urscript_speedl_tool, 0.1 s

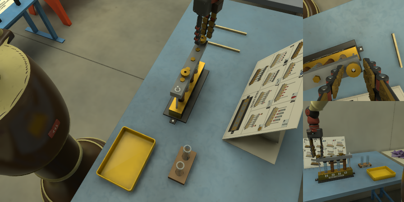R 146 634 656, 0 100 0, 68 0 74, 42. Camera 1668, -6 86 52, 100 7 0

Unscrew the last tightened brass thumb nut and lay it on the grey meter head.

speedl(in_tool([0.000, 0.000, 0.000, -0.03, 0.07, 2.03]), a=5)
rq_move(174)
